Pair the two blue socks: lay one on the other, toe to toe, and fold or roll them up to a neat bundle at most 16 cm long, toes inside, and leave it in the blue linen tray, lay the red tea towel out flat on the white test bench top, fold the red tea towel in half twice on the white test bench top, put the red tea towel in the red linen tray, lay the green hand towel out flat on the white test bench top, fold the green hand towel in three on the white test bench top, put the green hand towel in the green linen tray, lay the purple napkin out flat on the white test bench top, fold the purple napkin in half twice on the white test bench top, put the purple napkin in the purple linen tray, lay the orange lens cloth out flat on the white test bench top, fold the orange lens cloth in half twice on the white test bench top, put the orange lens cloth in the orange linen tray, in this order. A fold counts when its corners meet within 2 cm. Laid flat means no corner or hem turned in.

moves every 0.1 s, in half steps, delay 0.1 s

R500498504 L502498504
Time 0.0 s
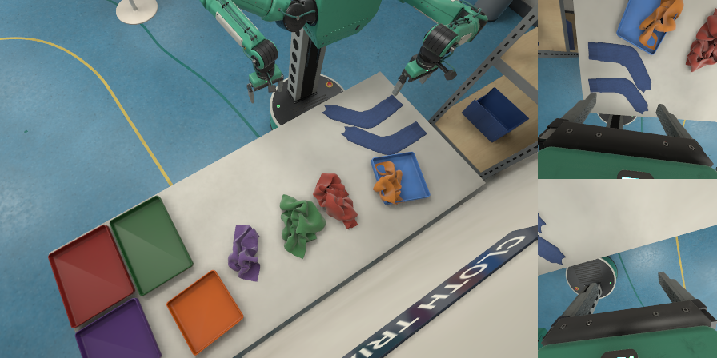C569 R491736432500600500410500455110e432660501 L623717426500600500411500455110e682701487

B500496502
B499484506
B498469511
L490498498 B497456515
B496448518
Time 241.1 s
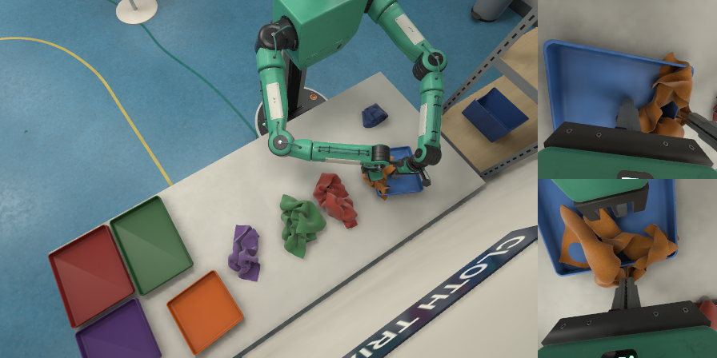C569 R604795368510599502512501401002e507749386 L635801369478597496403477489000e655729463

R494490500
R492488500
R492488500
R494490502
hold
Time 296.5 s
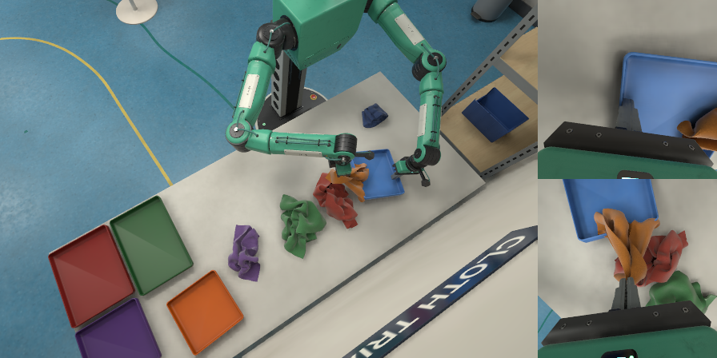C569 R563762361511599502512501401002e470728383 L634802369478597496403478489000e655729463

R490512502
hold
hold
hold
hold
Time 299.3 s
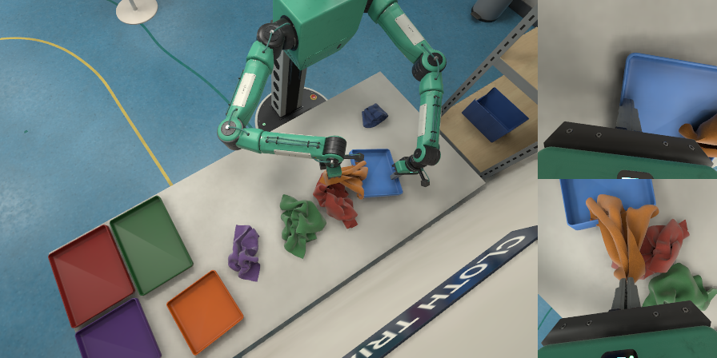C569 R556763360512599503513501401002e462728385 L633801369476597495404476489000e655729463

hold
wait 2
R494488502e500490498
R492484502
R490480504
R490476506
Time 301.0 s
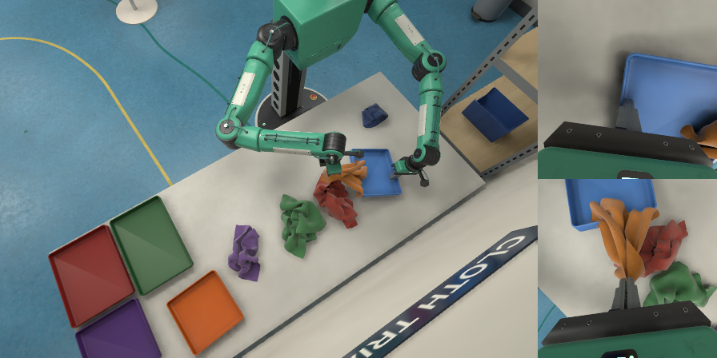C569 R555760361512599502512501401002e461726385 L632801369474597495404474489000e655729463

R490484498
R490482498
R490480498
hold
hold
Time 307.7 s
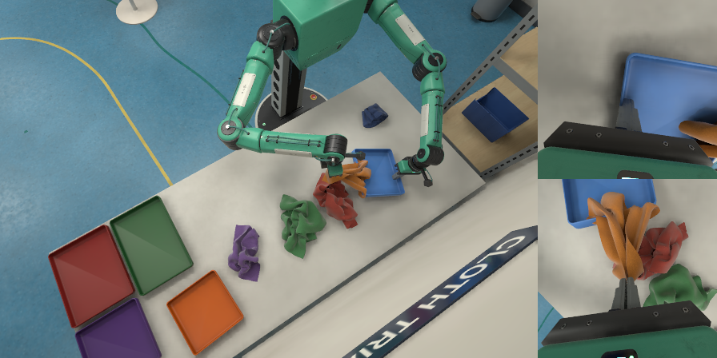C569 R557762360513599503513501401002e462727385 L635801369474596495404474489000e656730464

R492508494 L544502510
R492508492 L548502510
R492508492 L550502510
R490508492 L550504510
R490508492 L550502510
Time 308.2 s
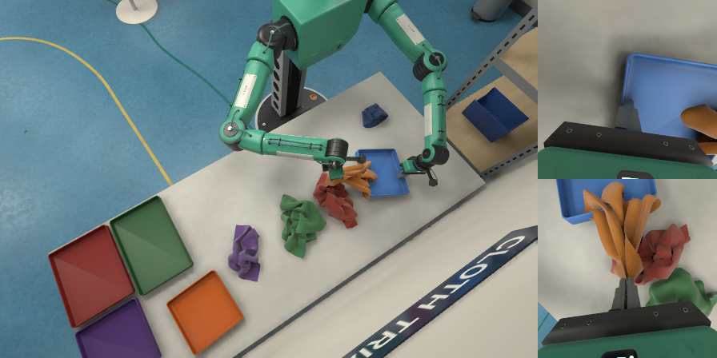C569 R559767359514599503513501401002e464729385 L641801369475597495404474490000e656730464

R488508492 L552502510
R488508490 L554502512
R486508490 L554502512
R484508488 L556500512
R482508488 L558502512
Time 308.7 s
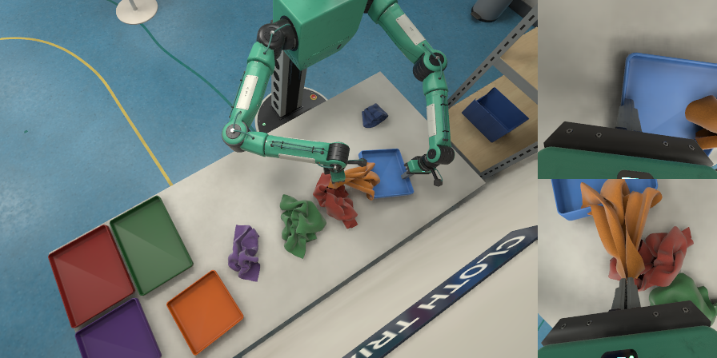C569 R562772358515599503513501401002e466732385 L646801369474597495404474490000e656730464

R482508490 L558502514
R480506490 L556502514
R478502490 L552500514
R486496494
L500498504
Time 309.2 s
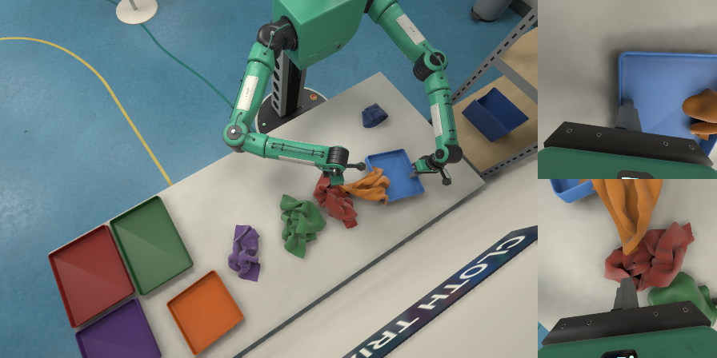C569 R560775356512599502512500401000e466732385 L655802371477597495404477488000e657730465

R500498502500500500500 L500498504500500500500
hold
hold
hold
hold
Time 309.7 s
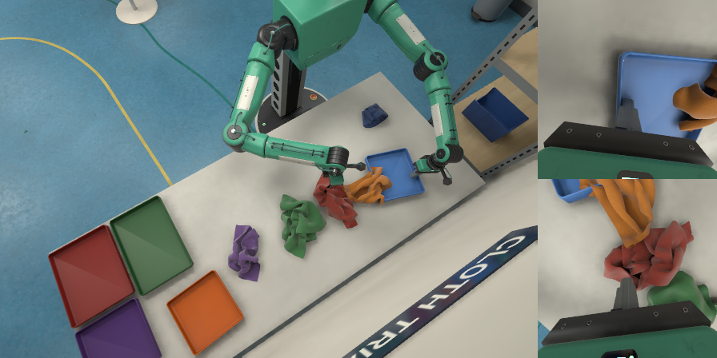C569 R560775356511599502512501401000e466732385 L655802371477597495403477488000e657730465

hold
R498498502
R494498502
R490496502
R488496502
R488496502
R492498504
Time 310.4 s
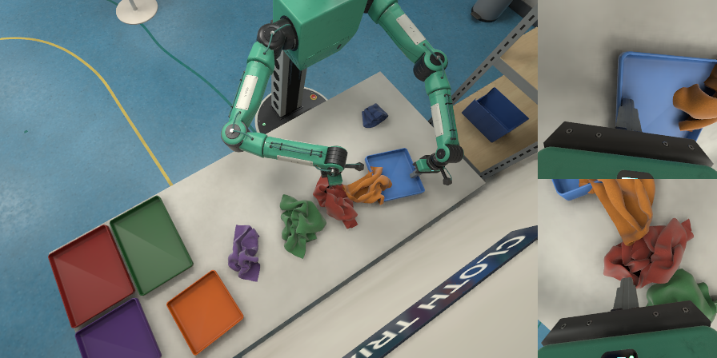C569 R558775356511599502512501401000e464732386 L655802371477597495403477488000e657730465

hold
hold
R500496502
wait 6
R516492506500500500516 L496494504
R534486508500500500540 L492488504
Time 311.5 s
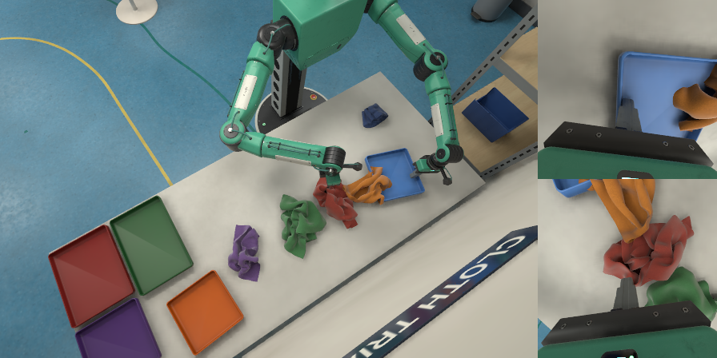C569 R557775356511599502512501401000e463732386 L655802371477597495403477488000e657730465

R554480512500500500540 L488482502
R566476514500500500536 L484480502
R572482516498500502500 L480486500
R572490516498500504500 L476492500
R574500518498500506500 L474496498
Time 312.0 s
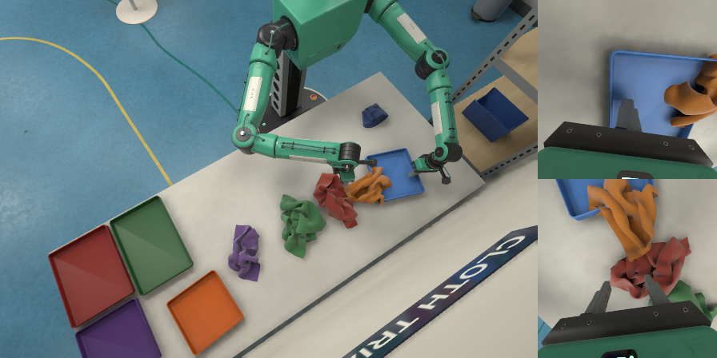C569 R571771358511599502512501401062e476732382 L651798370477597495403477488000e658729465

R574506520498500506505 L474496498
R574510520498500508500e584496496 L472498498
R572508518498500508500 L472498500
R574508518498500506500 L472498500
R570510518498500506503 L474498500
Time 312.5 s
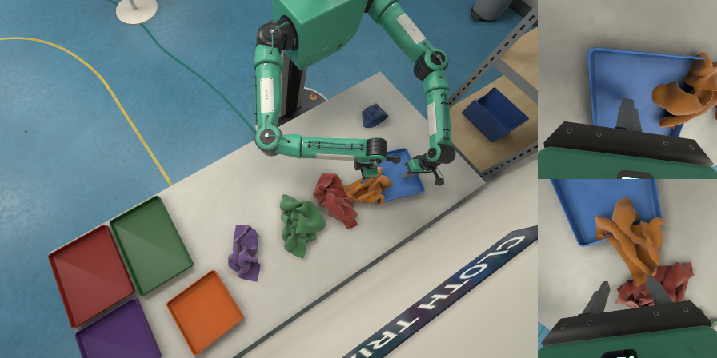C569 R591773363504600501512501401067e498731380 L644798369477597496403477488000e656728464

R558508516498498506500 L478498498
R542504512 L484498500
R520500506
hold
hold
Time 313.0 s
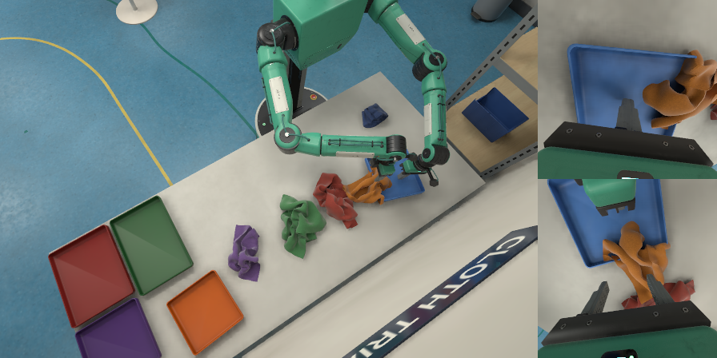C569 R604775366500600500513500401070e513732382 L640798368477597495404477488000e655729463

hold
hold
R498506496500494502507
R494516486500488502520 L498498502
R490526476500480500500 L498500500
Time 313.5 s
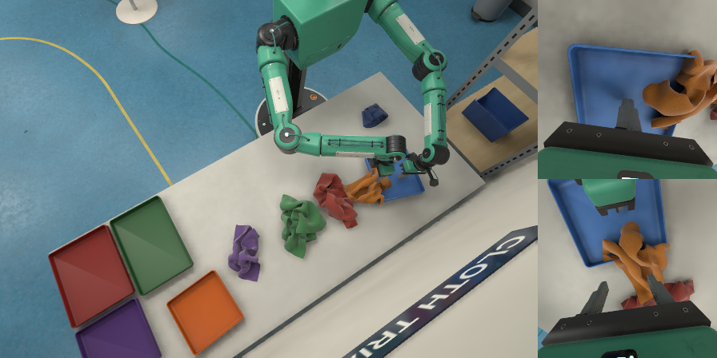C569 R604776365500600500516500401087e513732382 L640798368477597495404477488000e655729463

R484534468500472500513 L496502500
R484538466500470500500 L496502500
R486540468498472500500 L496500500
R492544478498480498500 L498500500
R496548490 L498500500
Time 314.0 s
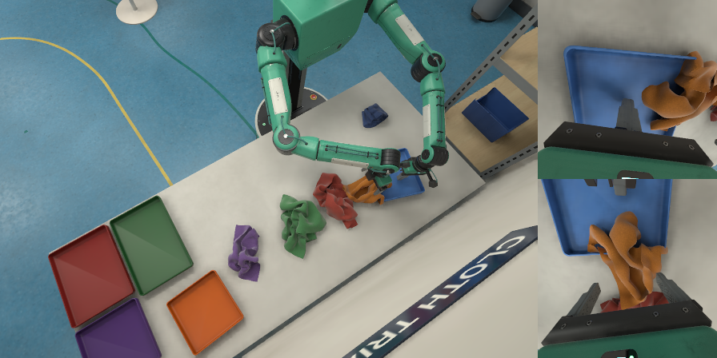C569 R600786356500600500539500408103e511736383 L639799367477597496404476488000e653729462

R498552498500498500500e508520506 L498502500
R500552502500500500504e510518506
R500544504 L498500502
R500530504498500500497
R500514502 L498498502
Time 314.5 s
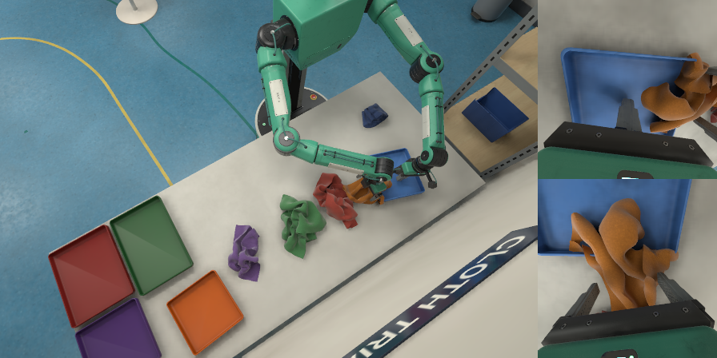C569 R600799355500600500541500409107e511740384 L639800367477597495404476488000e652730461

R500502502500500500500
hold
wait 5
R498498502
hold
hold
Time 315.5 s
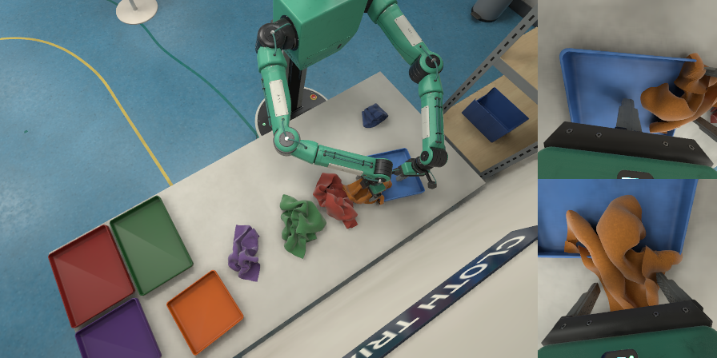C569 R600800355500600500541500409104e511741384 L638800366477597495404477488000e652730461

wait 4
L498500504
R500500502 L498502504
R500502502 L498502504
R500504502 L498502504
R500504502 L498502504
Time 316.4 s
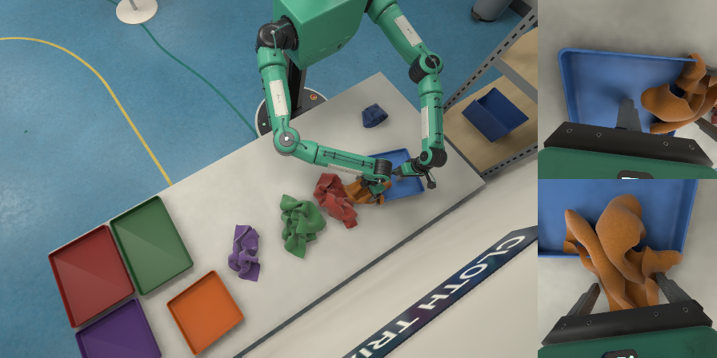C569 R600801355500600500541500409104e511741384 L638801366477597495404477488000e652730461

L498502502
R498502502 L500502502
R498502502 L498504504
R500504502
R500502502 L498504504
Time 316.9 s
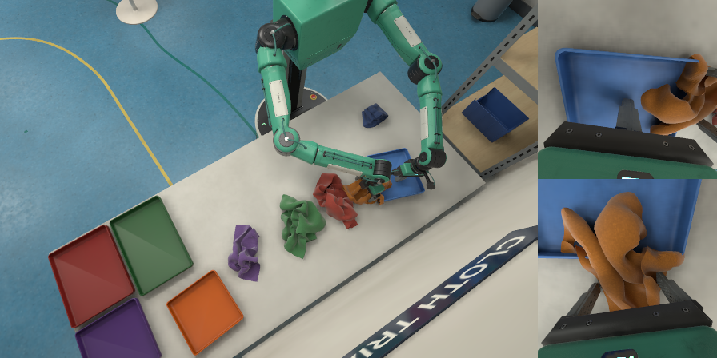C569 R600802355500600500541500409104e511741384 L638802366477597495403477488000e651731461

R500502502
hold
hold
hold
hold
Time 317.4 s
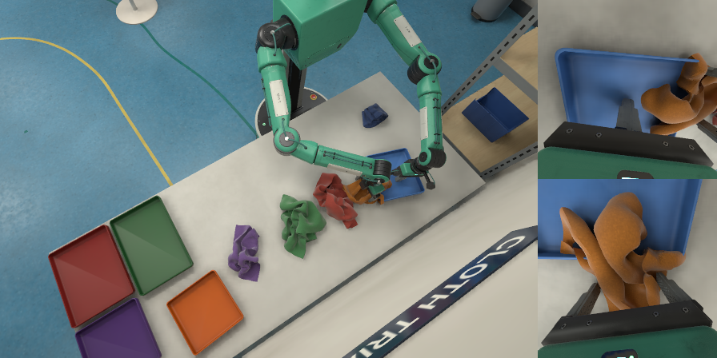C569 R600803355500600500541500409104e511742384 L638802366477597496403477488000e651731461

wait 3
R498502502500500500490
R498502504500500500490
R498502506502500500490
R496502508502500502490
R496504508500500502490
R496504508500500502490
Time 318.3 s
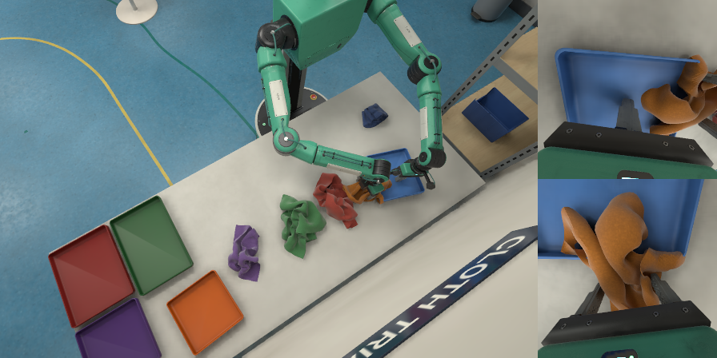C569 R600803356500600500541500409076e510742384 L638802366477597496403477488000e651731461

R496502508502500500490
R496504508502500500490
R496504510502500502490
R496504510502500502490
R494504510502500502490
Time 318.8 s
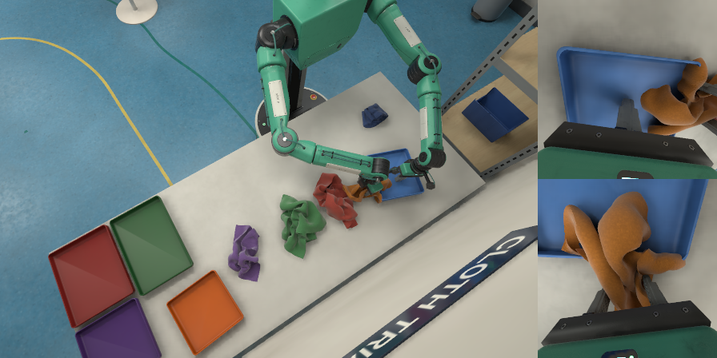C569 R599803357501600500541499409055e509742384 L638802366477597495403477488000e651731461

R494504508500500502490
R496504508500500502490
R496504508502500502490
R498504506502500502490
R498504504502500502490
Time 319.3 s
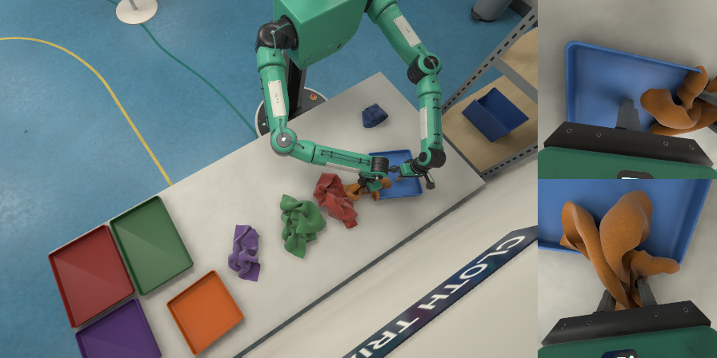C569 R599803358501600499541499409027e509743384 L638802366477597495404476488000e651731461

R498504504502500502490
R498504504502500502490
R498504504500500502491
R498504504500500502492
R498504504502500500495
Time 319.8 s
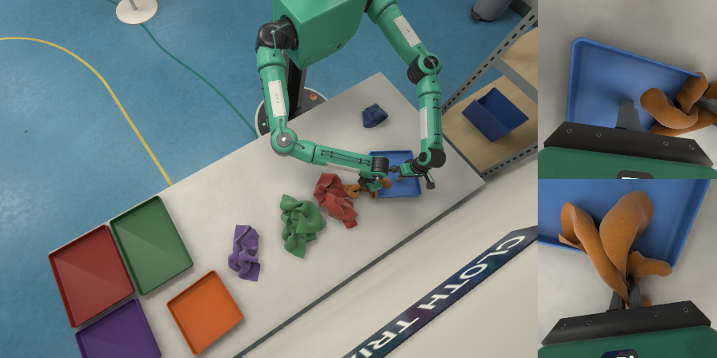C569 R599803358500600499541499409007e509742384 L638802366477597495404476488000e651731461

hold
hold
R500498502500500500500
hold
hold
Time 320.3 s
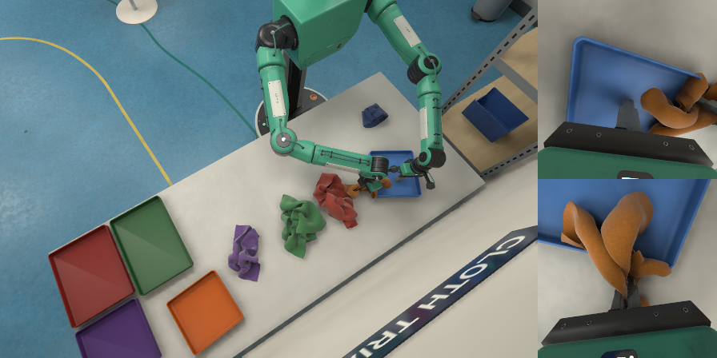C569 R599802358501600500541499409003e508743384 L638802366477597495404476488000e651731461

hold
hold
R500498502
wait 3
R500500502500500500515
R500500502500500500508
hold
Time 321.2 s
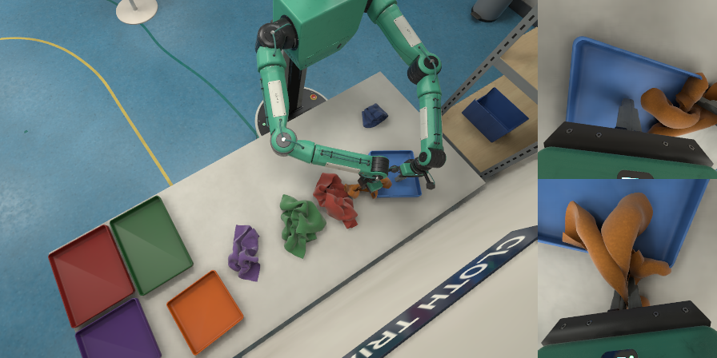C569 R599802358501600500541499409014e508742384 L638802366477597495404477488000e651731461

hold
hold
hold
hold
hold
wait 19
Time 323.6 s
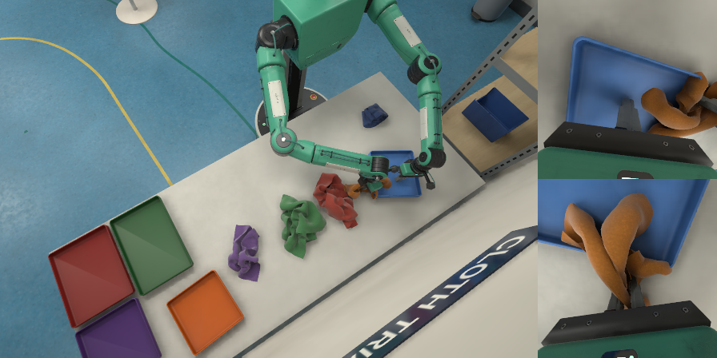C569 R599802358501600500541499409011e508742384 L638802366477597495403477488000e651731461

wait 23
R500498502500500500494
R500498502500500500494
R498498502500500500495
hold
R500500502
hold
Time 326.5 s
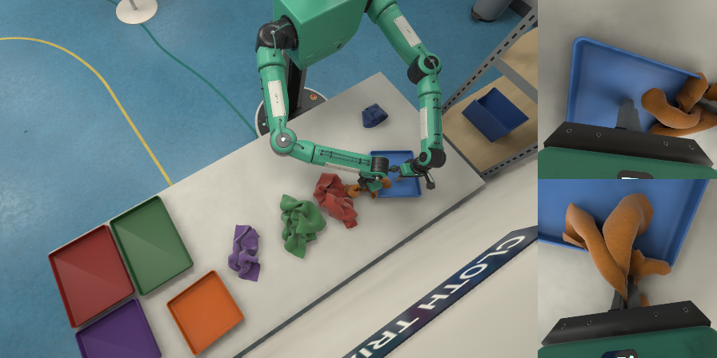C569 R599802358501600500541499409003e508742384 L638802366477597495403477488000e651731461

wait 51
R500498502500500502500
R500496504
R504486506500500502500
R506476506
R510470506
R510470506
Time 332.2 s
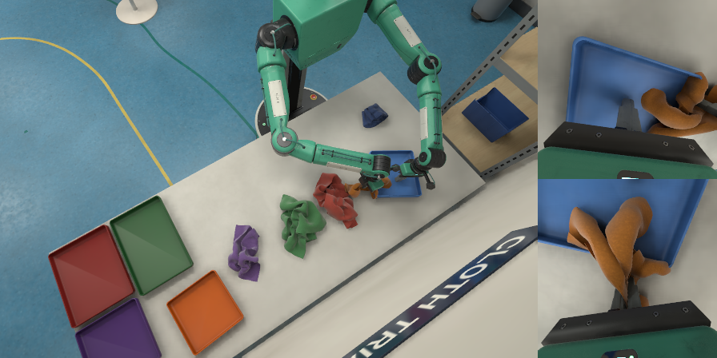C569 R600799359500600500541500409003e510741384 L638802366477597496403477488000e651731461

R508470506
R508470506
R508470506
R508470506
R508474504
